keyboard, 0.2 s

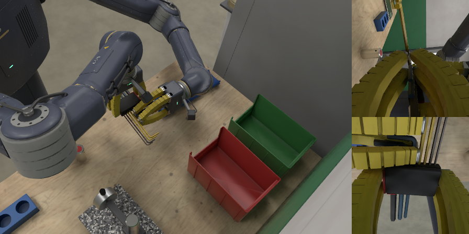R -97 857 574, -1 100 0, -80 0 -61, 72. L -62 857 525, -79 0 -61, 0 -100 0, 2. Camera 1929, 5 85 53, 100 -6 0

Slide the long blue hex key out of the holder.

R> x10 L> d9 r1 s13 x2
